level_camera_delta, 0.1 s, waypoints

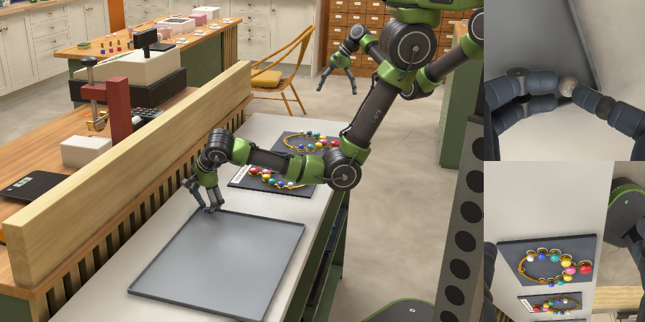R 391 616 2105, -8 97 -25, 95 0 -32, 126, tips 0 -75 146, 12 74 147, -12 74 147. L -106 773 1376, 2 100 -2, -68 2 73, 11, tips 0 15 128, 12 -14 130, -12 -13 130. Base. Camera 1608, 0 41 91, 100 0 0

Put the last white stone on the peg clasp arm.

R500500500500500500500 L503500497500501499499t500499499i500501499m500501499 B500500500
